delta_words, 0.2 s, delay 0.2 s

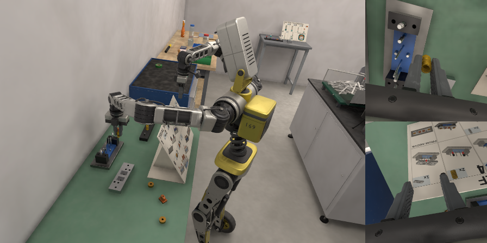R 49 608 1201, 0 100 0, -14 0 -99, 44. L -268 779 1022, 0 100 1, 99 0 -14, 15. Base. Camera 910, 5 55 83, 100 -9 0

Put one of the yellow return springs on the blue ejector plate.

R right 0 L left 55 near 63 tipaway 0 close 14 B500500500
